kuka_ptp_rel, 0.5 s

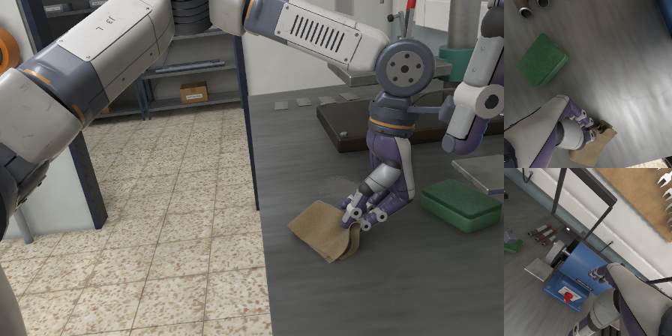R joints 118 16 -79 92 -99 99 -105, 521 16 274, 0 0 -100, 100 0 0, 96, tips 15 -12 123, 21 106 124, 4 106 125, -13 107 122, -28 104 102. L joints -52 137 34 88 128 -76 36, 481 309 29, -74 -18 -64, -62 -16 77, 0, tips 15 -38 125, 22 -50 126, 4 -50 126, -13 -47 122, -28 -48 109. Torso joints 592. Camera 356 -173 355, -1 91 -42, 99 -4 -11

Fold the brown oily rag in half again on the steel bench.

R: PTP_REL {A1 -0.03, A2 -0.02, A3 -0.03, A4 -0.08, A5 -0.02, A6 -0.03, A7 -0.06}
L: PTP_REL {A1 -1.78, A2 0.93, A3 0.65, A4 -2.62, A5 0.69, A6 -0.52, A7 -1.75}
